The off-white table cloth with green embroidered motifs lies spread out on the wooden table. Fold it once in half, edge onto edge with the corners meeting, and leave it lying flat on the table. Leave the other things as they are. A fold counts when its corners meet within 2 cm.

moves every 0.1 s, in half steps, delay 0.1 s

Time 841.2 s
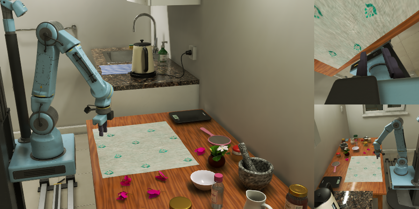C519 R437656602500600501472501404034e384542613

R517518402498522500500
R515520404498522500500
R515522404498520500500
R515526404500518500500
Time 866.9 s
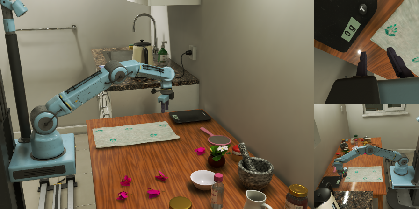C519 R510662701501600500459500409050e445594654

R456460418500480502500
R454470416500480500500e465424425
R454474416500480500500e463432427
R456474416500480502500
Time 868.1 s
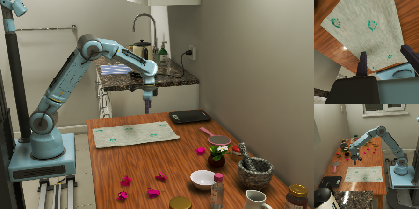C519 R487646659501600500487500401072e424559622

hold
hold
hold
hold
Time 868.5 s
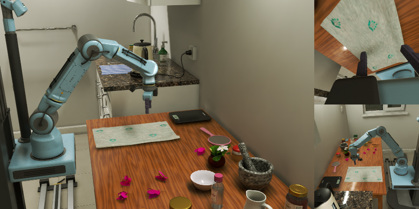C519 R487646659500600500487500401072e424559622

hold
hold
hold
hold
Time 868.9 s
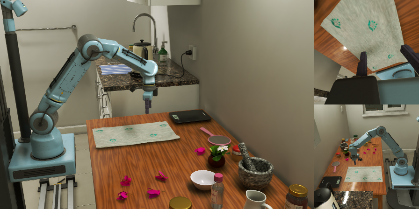C519 R487646659500600500487500401072e424559622

done
